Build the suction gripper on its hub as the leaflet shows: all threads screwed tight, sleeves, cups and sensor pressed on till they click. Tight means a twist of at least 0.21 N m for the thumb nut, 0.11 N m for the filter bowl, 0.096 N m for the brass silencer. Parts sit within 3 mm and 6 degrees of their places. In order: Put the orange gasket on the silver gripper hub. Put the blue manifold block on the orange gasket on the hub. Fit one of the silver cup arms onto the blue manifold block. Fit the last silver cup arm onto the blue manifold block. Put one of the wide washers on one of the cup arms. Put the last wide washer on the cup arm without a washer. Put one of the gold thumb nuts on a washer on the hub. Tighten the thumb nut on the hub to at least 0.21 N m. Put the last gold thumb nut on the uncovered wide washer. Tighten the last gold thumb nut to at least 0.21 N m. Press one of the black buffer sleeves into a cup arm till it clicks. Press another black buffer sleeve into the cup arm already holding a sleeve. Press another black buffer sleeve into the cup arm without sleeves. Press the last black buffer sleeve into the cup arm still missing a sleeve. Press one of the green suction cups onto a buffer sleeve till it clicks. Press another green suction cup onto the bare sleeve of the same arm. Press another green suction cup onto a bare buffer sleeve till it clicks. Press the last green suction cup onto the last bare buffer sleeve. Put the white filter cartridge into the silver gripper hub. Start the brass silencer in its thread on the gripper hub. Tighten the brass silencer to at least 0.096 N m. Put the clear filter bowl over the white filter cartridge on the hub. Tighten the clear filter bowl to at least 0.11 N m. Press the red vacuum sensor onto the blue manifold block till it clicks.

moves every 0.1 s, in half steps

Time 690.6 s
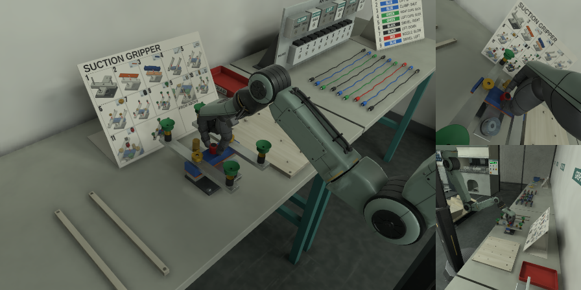C538 R502645428499600501427498569011t520535649i522575651m508554576r486551567e586618353

R500496500500498500500t500499499i500500499
R503482501t501496500i500505500m500500501r500500501
R505464502t501498500i500503500m500499504r500499503
R514444509t500496500i499506500m500499506r500498505
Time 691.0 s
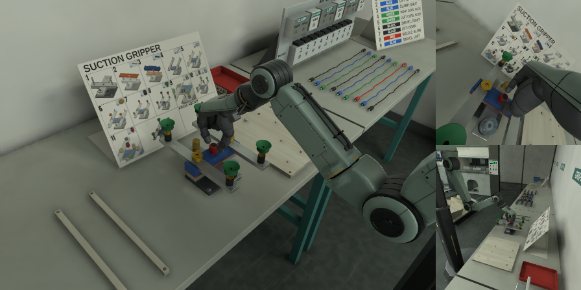C538 R503641428499600502427498568015t520532648i522579650m508554577r486551568e585617354

R523430517499502498500t499494500i498506500m500498508r500499506
R531422524t499491500i498509500m500499508r501499507
R537422526496502497500t500490500i499510500m499500506r501499506
R537430526t500489500i499511499r501499505
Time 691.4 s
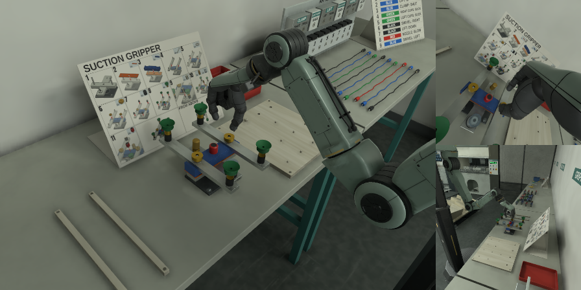C538 R508627432499600501427498569025t519525648i520586650m508552586r486549575e582615360

R533442523499502498500t500493500m500500502r500499503
R523464517i500504500m500500502
R512482510
R505492504
